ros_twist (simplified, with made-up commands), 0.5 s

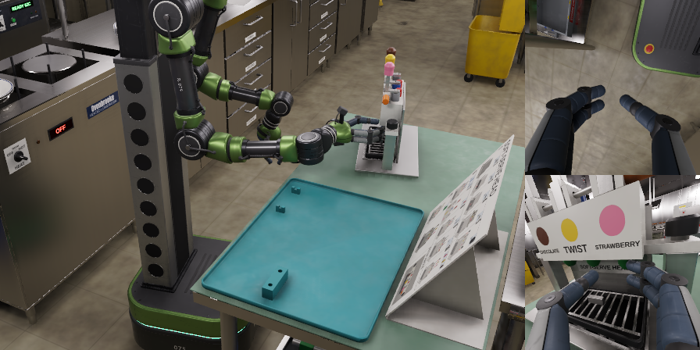R 627 -68 1002, 91 42 4, 42 -91 -7, 39, tips 0 -28 145, 12 27 147, -12 27 146. L 249 227 677, 19 1 -98, -98 -4 -19, 20, tips 0 19 145, 12 -18 147, -12 -18 147. Base. Camera 680 -1668 1772, -21 83 -51, 97 24 0

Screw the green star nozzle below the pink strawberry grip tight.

right_twist: {linear: {x: -0.007, y: 0.019, z: 0.003}, angular: {x: 0.02, y: 0.01, z: 0.00}}
right_gripper: {position: 0.082}
right_thumb: {thumb_x: 0.000, thumb_y: -0.049, thumb_z: -0.002}
right_index: {index_x: 0.000, index_y: 0.052, index_z: -0.001}
right_middle: {middle_x: 0.000, middle_y: 0.051, middle_z: 0.000}
left_twist: {linear: {x: 0.000, y: 0.000, z: 0.000}, angular: {x: 0.00, y: 0.00, z: 0.00}}
left_gripper: {position: 0.021}
left_thumb: {thumb_x: 0.000, thumb_y: 0.000, thumb_z: 0.000}
left_index: {index_x: 0.000, index_y: 0.000, index_z: 0.000}
left_middle: {middle_x: 0.000, middle_y: 0.000, middle_z: 0.000}
cmd_vel: {linear: {x: 0.000, y: 0.000}, angular: {z: 0.000}}
